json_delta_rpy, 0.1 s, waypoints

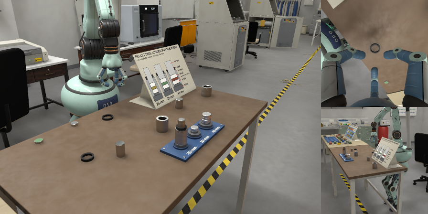R 259 -117 156, 0 1 -100, 57 -82 0, 46, tips 0 -31 132, 27 15 132, -27 15 132. Base. Camera 1091 -843 511, -56 73 -39, 79 61 0

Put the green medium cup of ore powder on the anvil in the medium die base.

{"arm": {"position": {"x": -2.9, "y": -15.6, "z": -1.5}, "rotation": {"roll": -0.3, "pitch": -0.1, "yaw": 0.3}, "thumb": {"thumb_x": 0.0, "thumb_y": -0.2, "thumb_z": 0.4}, "index": {"index_x": 0.3, "index_y": 0.1, "index_z": 0.1}, "middle": {"middle_x": -0.3, "middle_y": 0.1, "middle_z": 0.1}}, "base": {"forward": 0.0, "left": 0.1, "turn_left": 0.0}}
